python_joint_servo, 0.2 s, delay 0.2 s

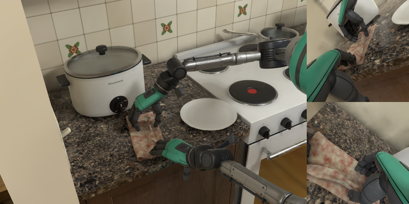R joints -47 54 50 107 65 -52 2, 352 -571 25, 4 -2 -100, 98 -21 5, 46, tips 15 17 124, 21 77 125, 4 77 125, -13 78 122, -28 80 110. L joints 63 -22 -96 58 -138 22 -155, 347 -399 -6, 10 -38 -92, -26 88 -39, 96, tips 15 12 123, 21 -106 124, 4 -105 125, -13 -107 122, -28 -104 102. Torso joints 321. Camera 669 220 669, -34 -77 -54, -90 44 -6
right.servo_j([-0.815, 0.946, 0.865, 1.869, 1.140, -0.899, 0.033])
right.gripper.move(0.046)
right.move_thumb(0.015, 0.017, 0.124)
right.move_index(0.021, 0.077, 0.125)
right.move_middle(0.004, 0.077, 0.125)
right.move_ring(-0.013, 0.078, 0.122)
right.move_little(-0.028, 0.080, 0.110)
left.servo_j([1.106, -0.376, -1.680, 1.011, -2.411, 0.382, -2.699])
left.gripper.move(0.096)
left.move_thumb(0.015, 0.012, 0.123)
left.move_index(0.021, -0.106, 0.124)
left.move_middle(0.004, -0.105, 0.125)
left.move_ring(-0.013, -0.107, 0.122)
left.move_little(-0.028, -0.104, 0.102)
torso.move(0.321)

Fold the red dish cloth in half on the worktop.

right.servo_j([-0.814, 0.943, 0.851, 1.871, 1.130, -0.889, 0.039])
right.gripper.move(0.045)
left.servo_j([1.108, -0.378, -1.678, 1.013, -2.413, 0.386, -2.696])
left.move_middle(0.005, -0.105, 0.125)
